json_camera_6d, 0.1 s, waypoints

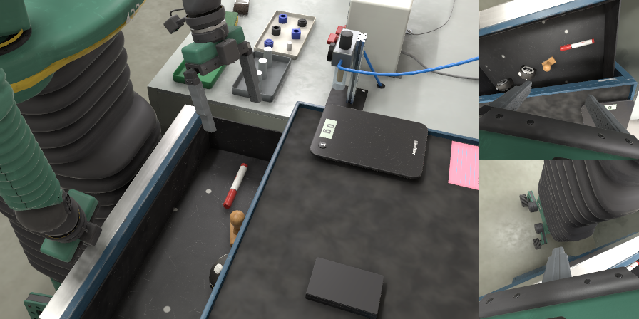R -280 149 977, -2 32 95, 35 -89 31, 0. L -13 -93 978, 25 84 48, 70 -50 51, 110. Camera 891, 0 -72 -70
{"right": {"position": [-0.280, 0.149, 0.977], "rotation": [-0.938, -0.335, 0.092, 0.347, -0.887, 0.305], "gripper": 0.000}, "left": {"position": [-0.013, -0.093, 0.978], "rotation": [-0.665, -0.213, 0.716, 0.705, -0.498, 0.506], "gripper": 0.110}}

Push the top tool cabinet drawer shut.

{"right": {"position": [-0.252, 0.156, 0.969], "rotation": [-0.941, -0.314, 0.124, 0.338, -0.878, 0.339], "gripper": 0.000}, "left": {"position": [-0.011, -0.092, 0.979], "rotation": [-0.672, -0.217, 0.708, 0.702, -0.493, 0.515], "gripper": 0.110}}
